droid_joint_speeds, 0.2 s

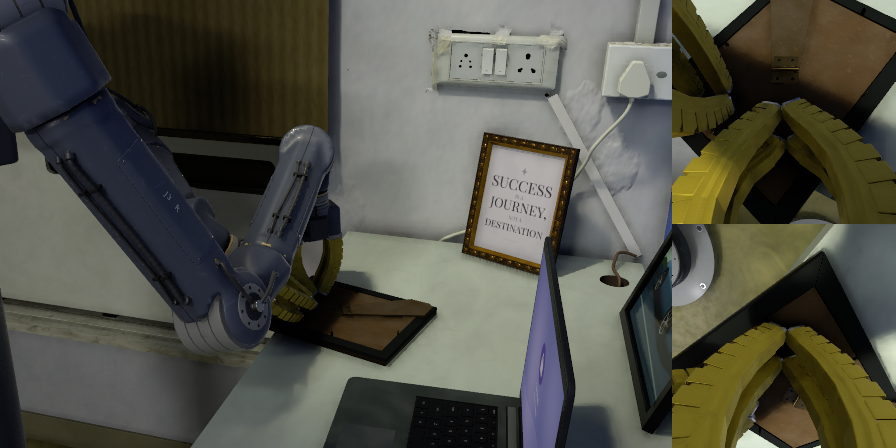R joints 23 13 -25 102 129 160 74, 525 -193 22, 1 -7 -100, 90 -44 4, 0. L joints 54 -4 -109 96 28 -89 116, 463 -238 26, 66 -38 -65, -50 -86 0, 0. Camera -249 -1014 571, 66 66 -35, 71 -70 1

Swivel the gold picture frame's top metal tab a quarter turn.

[0.11, 0.17, 0.01, -0.08, 0.11, 0.15, -0.02, 1.00, 0.00, 0.00, 0.00, -0.01, 0.00, 0.00, 0.00, 1.00]
